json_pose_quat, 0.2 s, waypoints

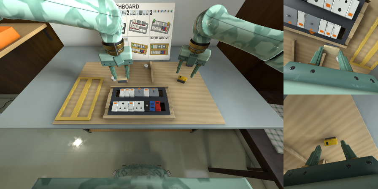R 583 -220 873, -1 0 -100, -43 -90 1, 60. L 531 91 901, 1 -1 -100, -10 100 -1, 44. Base. Head 0 54. Camera 216 0 1198, 58 0 -81, 0 -100 0
{"right": {"position": [0.583, -0.220, 0.873], "rotation": [0.003, 0.975, -0.222, -0.003], "gripper": 0.060}, "left": {"position": [0.531, 0.091, 0.901], "rotation": [0.004, -0.049, 0.999, -0.003], "gripper": 0.044}, "base": [0.000, 0.000, 0.000], "head": [0.000, 0.950]}

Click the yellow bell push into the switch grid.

{"right": {"position": [0.584, -0.220, 0.873]}, "left": {"position": [0.506, 0.055, 0.917], "rotation": [0.003, 0.116, 0.993, 0.000], "gripper": 0.035}}
